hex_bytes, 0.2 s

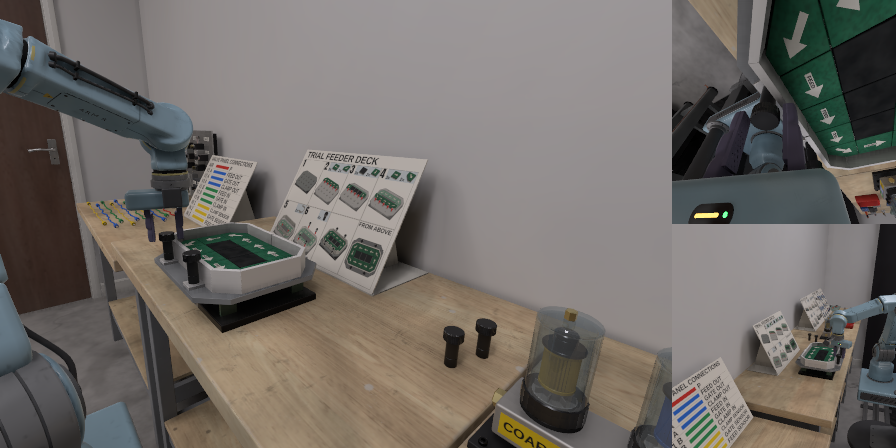R -311 198 657, 1 100 0, 91 0 41, 37. Base. Camera 315, 1 26 97, 100 -2 0

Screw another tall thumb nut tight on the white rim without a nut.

84F7EB80381880C3257B1800800800
